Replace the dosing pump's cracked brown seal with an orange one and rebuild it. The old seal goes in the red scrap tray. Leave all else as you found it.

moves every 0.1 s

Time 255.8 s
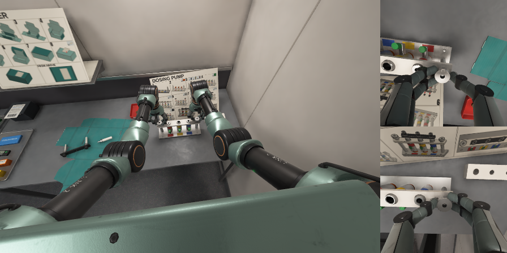C557 R509670375500600501598500521020t500481645i512515646m488520647e532600298 L452670367501600500402501479021t500519645i512480646m488482646e449601287 E493557

hold
R500498497i500494498
R500498496500499500500t500505498i500497499m500495499 L500498497500499500500t500495499i500504499m500504499
R501498494500498500500t500499500i500501500m500501500 L501498496500497500500t500501500i500499500m500499500
R501498494500491500500t500498500i500501500m500502500 L501499496500491501500t500502500i500498500m500498500
R501499494500481499500t500498500i500503500m500503500 L501499496500482501500t500503500i500497500m500497500
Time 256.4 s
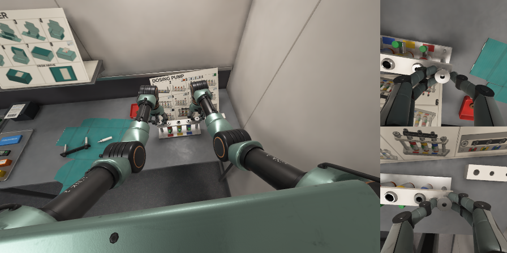C557 R509670374500600501597500524023t500479645i512517647m488521647e532601297 L452670366501600500403501476023t500520645i512479646m488481646e449602286 E493557

R501499495500469499500t500497500i500503500m500504500 L501498496500469500500t500503500i500497500m500497500
R501499496499457500500t500497500i500503500m500502500 L501498497500456500500i500499500
R500499497499450500500t500498500i500501499 L500499498500450500500
R500499499500449500500i500500499 L500499499500449500500
R500499498500448500500i500499499 L500499498500448500500
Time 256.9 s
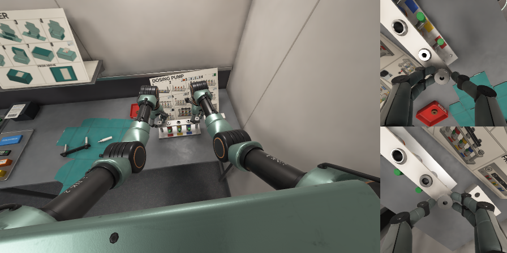C557 R509670374500600500549500587030t500475645i512522646m488524647e531602297 L453671366500600500451500413029t500523645i512477646m488477646e449602287 E493557

R501499498500447500500 L501498498501448500500
R501499498500447500500 L501498498501447500500t500501500
R501498498500449500500 L501498499500449500500i500499500
R501498499500449500500i500499500 L501498499500449500500
R502499499500448500500 L501498499500448501500m500499500
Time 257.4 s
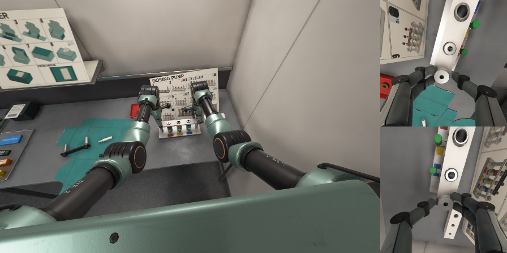C557 R509671374500600500454500589030t500475645i512522646m488524647e532602297 L454670366500600501546500411031t500524645i512477646m488477646e450602287 E493557

R502498499500448499500 L500499498500448500500t500501500
R501498499500448499500 L500498499500448500500
R500498499500448500500 L500499498500448500500
R500498499500449500500 L500499499500449500500
R501498499500462500500i500502500 L500499499500462500500
